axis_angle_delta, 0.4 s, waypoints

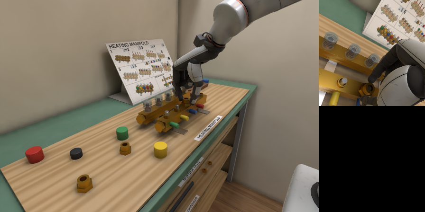R 537 8 92, -1 -1 -100, 99 -15 -1, 17, tips 21 39 177, 22 94 178, 9 62 105, -14 57 94, -30 55 85. Base. Camera 209 499 321, 63 -67 -41, -73 -68 -2

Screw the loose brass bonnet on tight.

position: 0.0 -0.1 0.1; rotation: 0.03 -0.02 1.00 28.1; gripper: 1.7; thumb: 0.0 0.0 0.0; index: 0.0 0.0 0.0; middle: 0.0 0.0 0.0; ring: 0.0 0.0 0.0; little: 0.0 0.1 0.0
base: 0.0 0.0 0.0
